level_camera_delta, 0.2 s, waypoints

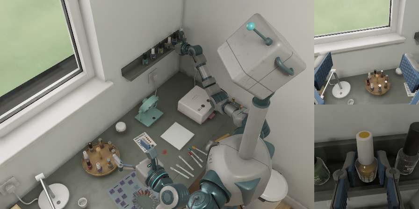R 72 1054 1448, -66 27 70, 73 1 69, 29. L -95 759 487, -64 7 76, 76 13 63, 96. Base. Camera 1402, 0 75 66, 100 0 0

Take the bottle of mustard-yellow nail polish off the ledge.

R501489500500500500471 L500500500500500500500 B500500500
